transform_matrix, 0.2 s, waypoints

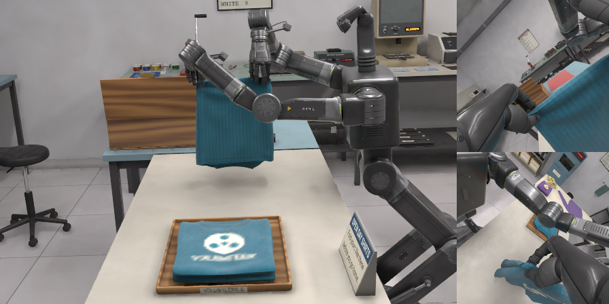R 376 -15 401, 3 -21 -98, -10 97 -21, 3, tips 16 32 125, 21 50 126, 8 50 126, -13 49 122, -28 49 109. L 605 9 401, 4 -43 -90, -10 90 -43, 3, tips 16 -37 125, 20 -56 127, 3 -55 126, -13 -47 122, -28 -49 109. Base. Camera 257 2055 783, 12 -95 -30, -99 -11 -4
right matrix: -0.994 -0.103 0.026 0.376 -0.107 0.973 -0.207 -0.015 -0.004 -0.208 -0.978 0.401; gripper: 0.003; thumb: 0.016 0.032 0.125; index: 0.021 0.050 0.126; middle: 0.008 0.050 0.126; ring: -0.013 0.049 0.122; little: -0.028 0.049 0.109
left matrix: -0.994 -0.104 0.045 0.605 -0.113 0.895 -0.431 0.009 0.005 -0.433 -0.901 0.401; gripper: 0.003; thumb: 0.016 -0.037 0.125; index: 0.020 -0.056 0.127; middle: 0.003 -0.055 0.126; ring: -0.013 -0.047 0.122; little: -0.028 -0.049 0.109
base: 0.000 0.000 0.000

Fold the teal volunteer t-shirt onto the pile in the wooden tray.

right matrix: -0.994 -0.103 0.027 0.375 -0.107 0.972 -0.208 -0.016 -0.005 -0.209 -0.978 0.401; gripper: 0.000; thumb: 0.020 0.071 0.107; index: 0.019 0.030 0.116; middle: 0.005 0.037 0.119; ring: -0.013 0.047 0.121
left matrix: -0.994 -0.104 0.045 0.605 -0.114 0.895 -0.431 0.008 0.004 -0.434 -0.901 0.401; gripper: 0.000; thumb: 0.020 -0.073 0.107; index: 0.019 -0.033 0.116; middle: 0.005 -0.043 0.120; ring: -0.013 -0.048 0.122
base: 0.000 0.003 0.000
